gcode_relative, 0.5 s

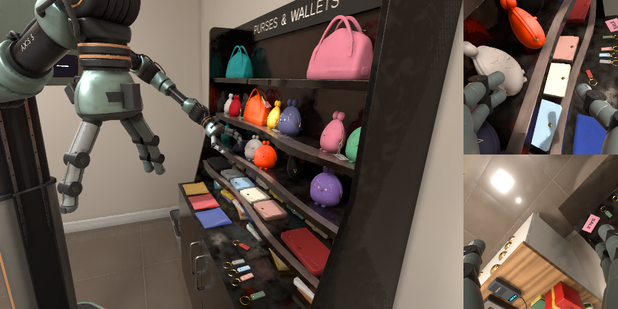R 656 -236 490, 0 0 -100, 0 100 0, 126, tips 0 -75 146, 12 74 147, -12 74 147. L 479 536 344, 82 -19 -53, -42 -83 -36, 82, tips 0 50 146, 12 -49 147, -12 -49 147. Camera 945 -489 630, -40 88 -28, 91 42 1

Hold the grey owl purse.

T2 G91 G1 X3.8 Y14.0 Z-4.0 A-5.5 B3.2 C18.5 S81.8
